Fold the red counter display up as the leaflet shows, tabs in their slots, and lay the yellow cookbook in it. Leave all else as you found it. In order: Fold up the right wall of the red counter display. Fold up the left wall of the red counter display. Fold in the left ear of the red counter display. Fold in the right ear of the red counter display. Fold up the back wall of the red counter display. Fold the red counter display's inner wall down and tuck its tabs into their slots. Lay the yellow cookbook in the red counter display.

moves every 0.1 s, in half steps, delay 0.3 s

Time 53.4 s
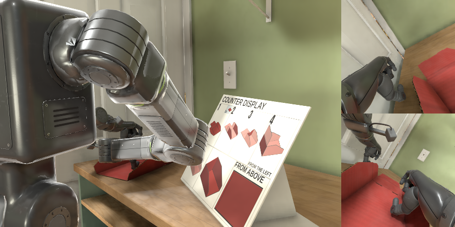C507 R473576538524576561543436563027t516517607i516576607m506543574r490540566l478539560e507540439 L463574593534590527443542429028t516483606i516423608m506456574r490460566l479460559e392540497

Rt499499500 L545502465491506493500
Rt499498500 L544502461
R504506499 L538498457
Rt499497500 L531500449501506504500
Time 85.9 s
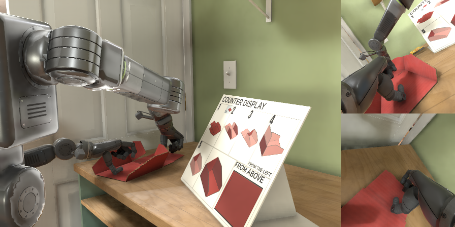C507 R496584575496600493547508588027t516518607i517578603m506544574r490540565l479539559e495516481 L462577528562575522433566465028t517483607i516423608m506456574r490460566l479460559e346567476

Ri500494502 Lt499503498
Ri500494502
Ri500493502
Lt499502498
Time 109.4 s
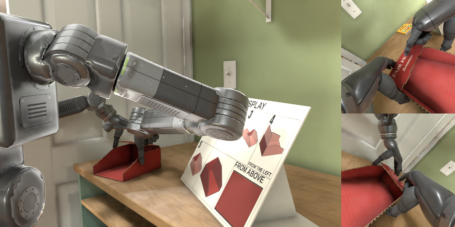C507 R475566529502589546502454589063t517492623i516597626m506544574r490540566l478539559e527523428 L461570553510599494404508473096t516509623i521402626m504394625r488393622l472396602e367535512

R483512493475508502500e493496534 Li500494498
R492512496475504502500 Li500492498
R496512499475504502500 Li500493498
R499516503469504502500 Lt503499500
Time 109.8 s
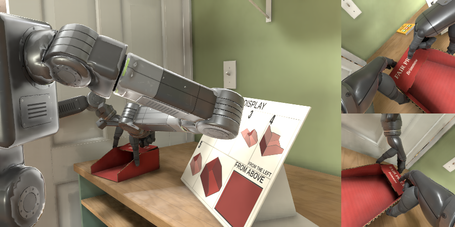C507 R472568527504594534508465593063t517492623i515597626m506544574r490540566l478539559e526524433 L461570553510599494404508473096t515509622i521403626m504394625r488393622l472396602e367535512

R502518506465502504500
R506518511470502504500 Li500499500
R508514512478500503500
R505504509488500502500
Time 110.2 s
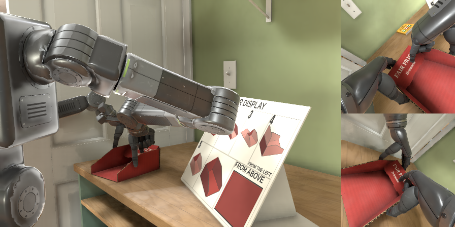C507 R471571527503599517511483598062t517492623i516596626m506544574r490540566l478539559e524523439 L461570553510599494404508473096t515509622i521395624m504394625r488393622l472396602e367534512

Ri500501500
R498498501
Ri499502499
Ri499503499
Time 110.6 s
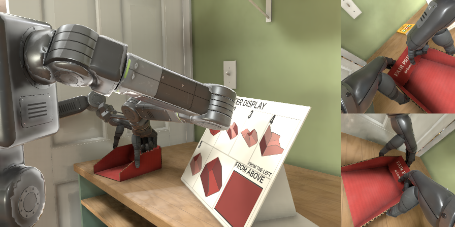C507 R473573529500600503511497599062t517492623i516594626m506544574r490540566l478539559e523521444 L462570553510599494404508473096t516508622i521394624m504394625r488393622l472396602e367534512

hold
Li500501500
hold
Li500501500
Ri499503499 Li500501500
Li500503501
Li500505501
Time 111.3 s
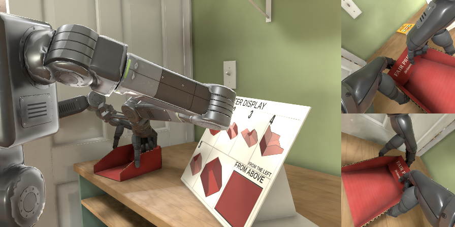C507 R473573529500600503511497599062t517492623i516594626m506544574r490540566l478539559e523521444 L461570553510599494404508473096t516508622i521394624m504394625r488393622l472396602e367534512

Li500507502
Li500507502
Ri500502500 Li500509503
Li500509503
Ri500501500 Li500508502
Li500506501
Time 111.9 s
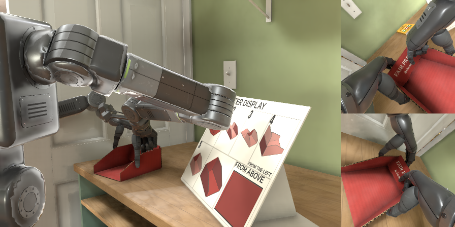C507 R473573529500600503511497599062t517492623i515595626m506544574r490540566l478539559e523521444 L461570553510599494404508473096t516509622i521399625m504394625r488393622l472396602e367534512

Li501504501
hold
R497498499
hold
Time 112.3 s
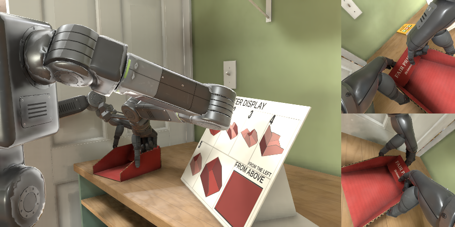C507 R473573529500600504511496599063t517492623i516595626m506544574r490540566l478539559e523521444 L461570553511599494404508473096t516509622i521402626m504394625r488393622l472396602e367534512

Ri499500500 Li501503500
hold
Li501502500
hold
hold
Li500502501
Ri499501500 Li500503501
Lt501499500
Li500504501
hold
Ri499502499
hold
Ri500503499
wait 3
